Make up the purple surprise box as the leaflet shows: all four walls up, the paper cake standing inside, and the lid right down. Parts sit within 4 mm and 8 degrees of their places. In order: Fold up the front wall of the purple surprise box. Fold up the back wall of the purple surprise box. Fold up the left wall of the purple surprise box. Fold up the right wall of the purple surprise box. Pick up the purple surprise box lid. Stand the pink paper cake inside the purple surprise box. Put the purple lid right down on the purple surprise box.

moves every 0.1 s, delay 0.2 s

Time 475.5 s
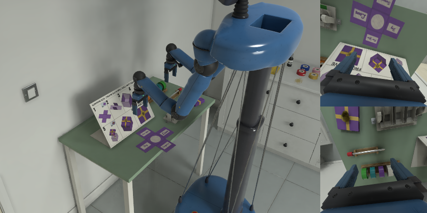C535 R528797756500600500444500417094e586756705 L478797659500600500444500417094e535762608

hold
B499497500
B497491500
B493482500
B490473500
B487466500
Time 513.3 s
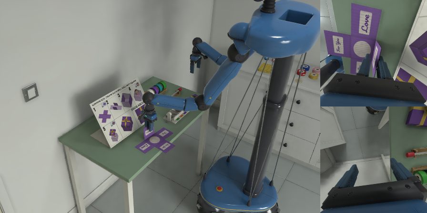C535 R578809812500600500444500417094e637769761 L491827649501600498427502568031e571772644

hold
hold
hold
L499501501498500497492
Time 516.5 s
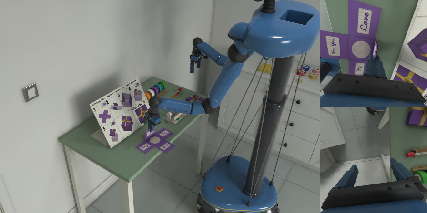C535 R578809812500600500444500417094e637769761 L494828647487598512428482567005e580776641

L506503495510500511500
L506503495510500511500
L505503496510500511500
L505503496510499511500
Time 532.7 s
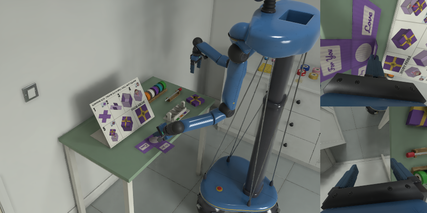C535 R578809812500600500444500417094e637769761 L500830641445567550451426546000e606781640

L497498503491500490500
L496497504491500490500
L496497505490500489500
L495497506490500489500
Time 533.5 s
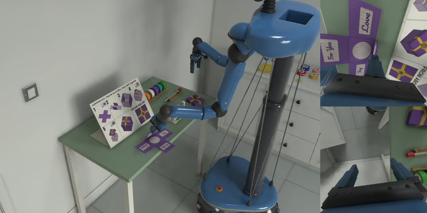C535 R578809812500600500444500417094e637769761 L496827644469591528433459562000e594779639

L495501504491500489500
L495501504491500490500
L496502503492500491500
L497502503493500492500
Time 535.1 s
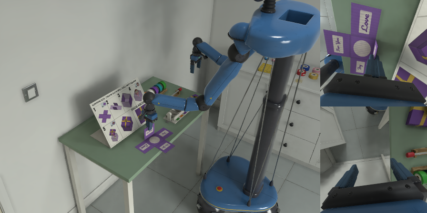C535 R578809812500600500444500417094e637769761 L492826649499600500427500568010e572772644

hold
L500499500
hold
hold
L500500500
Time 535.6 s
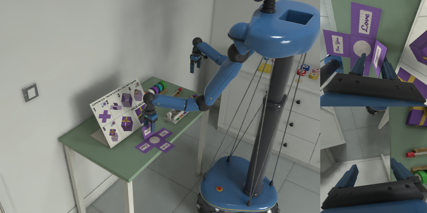C535 R578809812500600500444500417094e637769761 L492826649499600500427500568045e572772644

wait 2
L500500501498500498500
L499500502496500495500
L498499502495500494500
L497499503494500493500
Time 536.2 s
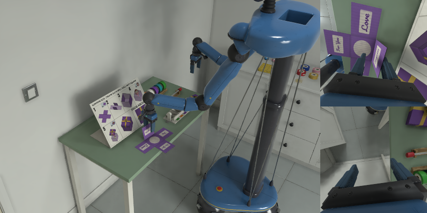C535 R578809812500600500444500417094e637769761 L492827649502600498427503568045e571772644

L497500503493500492500
L497500503493500492500
L498502503494500494500
L499503502495500495500
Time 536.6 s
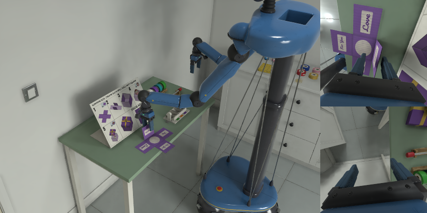C535 R578809812500600500444500417094e637769761 L490827650513598488428518567045e563767647

L500502501
hold
L500500500
hold
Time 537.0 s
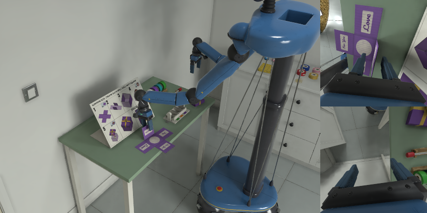C535 R578809812500600500444500417094e637769761 L490828651519597482429526566045e558763649

L500499500500500500494
L499496500501500501500
L498492501502500502487
L499490501502500503500
L499488501503500503489
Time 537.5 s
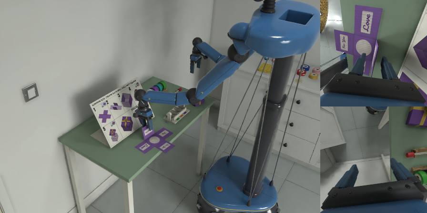C535 R578809812500600500444500417094e637769761 L489827651518597483429524566044e558764649

L499488501503500503500
L498489502503500503494
L498490502503500503500
L498491501503500503480
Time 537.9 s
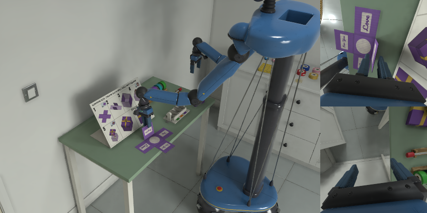C535 R578809812500600500444500417094e637769761 L489822652513598487428518567020e560765648

L498496501504500504500
L498500501505500505500
L499501500503500504500
hold
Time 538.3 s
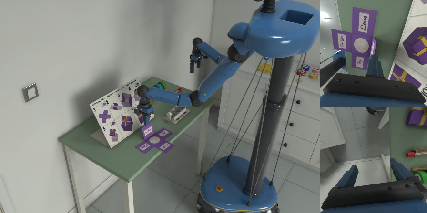C535 R578809812500600500444500417094e637769761 L488819652508599493427510568000e562767647

hold
L500503499
L501505498
L503503497501500501500
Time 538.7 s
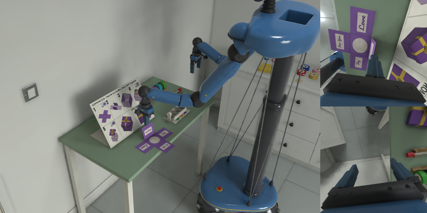C535 R578809812500600500444500417094e637769761 L487819652505600495427507568000e564768647

L505500496
L506500495501500501500
L507500495501500502500
L508501494502500502500
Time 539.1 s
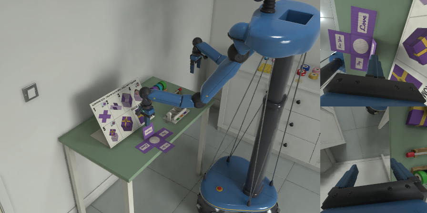C535 R578809812500600500444500417094e637769761 L489820651504600496427506568000e565769646

L509502492502500502500
L510503491502500502500
L510503491
L508504492501500500500
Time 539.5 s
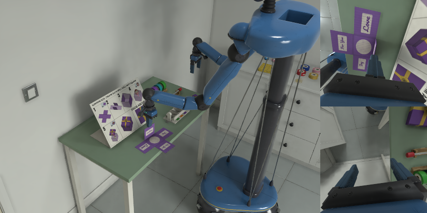C535 R578809812500600500444500417094e637769761 L492820648500600499427501568000e570771644

L507505494
L505504496
L503503498
L502502499
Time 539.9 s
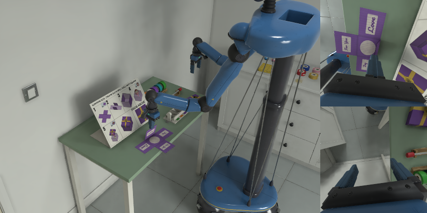C535 R578809812500600500444500417094e637769761 L496820645500600500427500568000e574773643

L501502500
hold
hold
L502503499
L504503497
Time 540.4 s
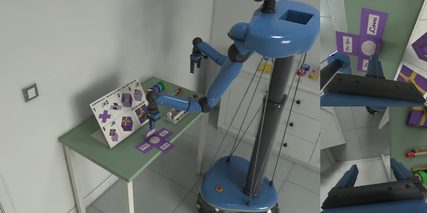C535 R578809812500600500444500417094e637769761 L496821644500600500427500568000e575774642

L507504494
L508505492
L508507492
L508507493
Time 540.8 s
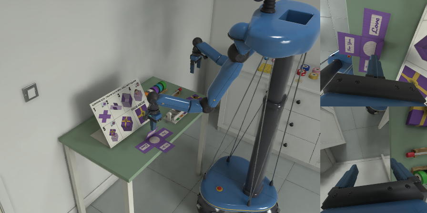C535 R578809812500600500444500417094e637769761 L498822642500600500427500568000e577775642

L508506493
L508506494
L506507495
L505508495
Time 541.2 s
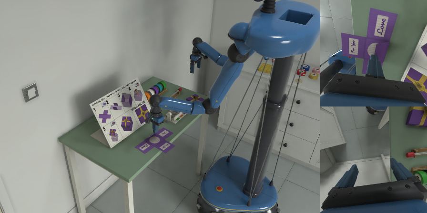C535 R578809812500600500444500417094e637769761 L502824639500600500427500568000e581776641

L504508496
L504508497
hold
L502506498
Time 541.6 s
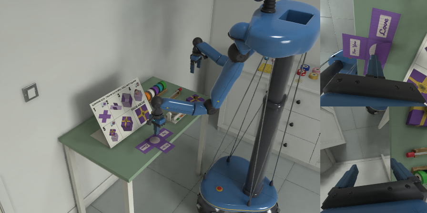C535 R578809812500600500444500417094e637769761 L503826638499600500427499568000e583777640

hold
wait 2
L501503499
L501500501
L498498504
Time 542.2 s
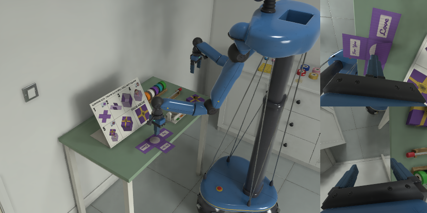C535 R578809812500600500444500417094e637769761 L503826638499600500427499568000e583777640

L496495506
L493493508
L491492510
L489492510
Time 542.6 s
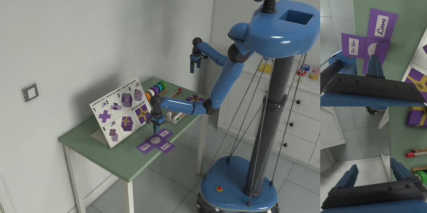C535 R578809812500600500444500417094e637769761 L502824639500600500427500568000e582776641

L488493510
L487494510
L487495511
L488496511
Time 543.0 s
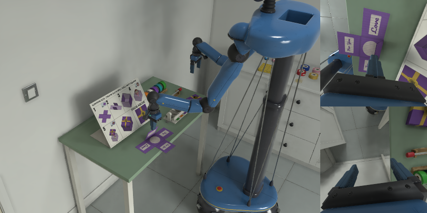C535 R578809812500600500444500417094e637769761 L497821644500600500427500568000e577775642

L489497510
L491498509
L492499507
L494500505
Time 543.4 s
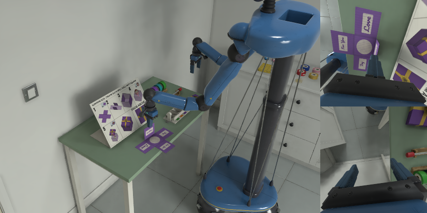C535 R578809812500600500444500417094e637769761 L492819648500600500427500568000e572772644

L495499504
L498496502
L500494500
L501495499
